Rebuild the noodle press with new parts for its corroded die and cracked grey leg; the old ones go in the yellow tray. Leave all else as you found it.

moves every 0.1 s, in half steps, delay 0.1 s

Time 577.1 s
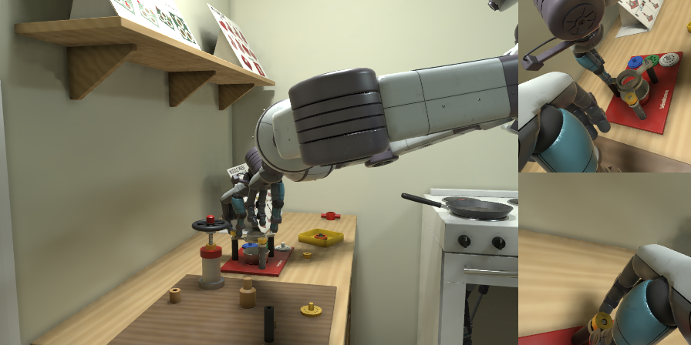C507 R480588584501600502425499567009t522536653i524577655m509554581e604524615 L504569528500600500552500414049t521477653i530407655m506407654e525501390

R503502501496412500500t500514496e552480550
R503500501496414500500m500501499e542478539
R501500502496418502500e527468531
R503500501496426502500e515466524
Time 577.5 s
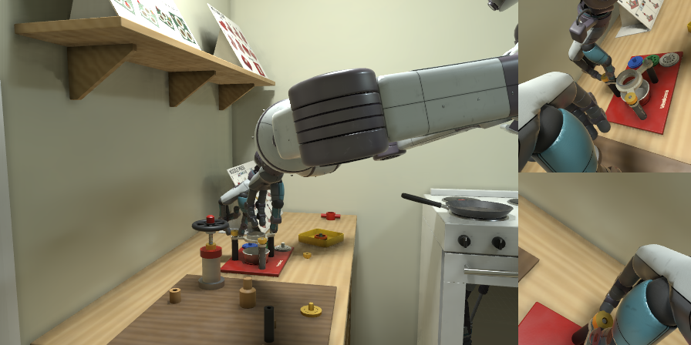C507 R480588584500600502401500510009t522537653i523578655m509556579e612518624 L504568528500600500552500414049t521477653i530407655m506407654e525501390

R501500502497432499500
R501500502497436499500
R501500502497436499500
R501500502497436499500
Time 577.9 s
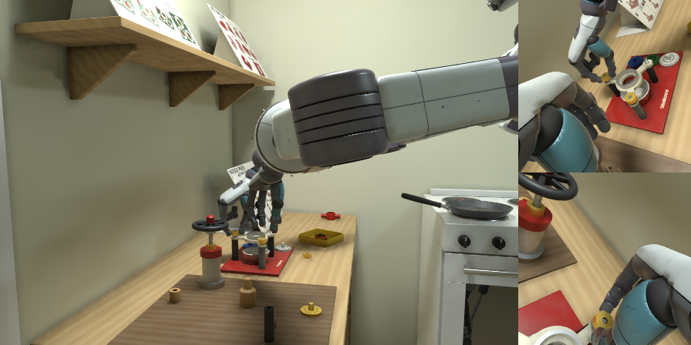C507 R480588584500600502407500463009t522537653i523578655m509556579e611516624 L504569528500600500552500414049t521477653i530407655m506407654e525501390

R501500502497436499500
R501500502497434499500
R501500502499430498500
R501502502501422497500e432502442
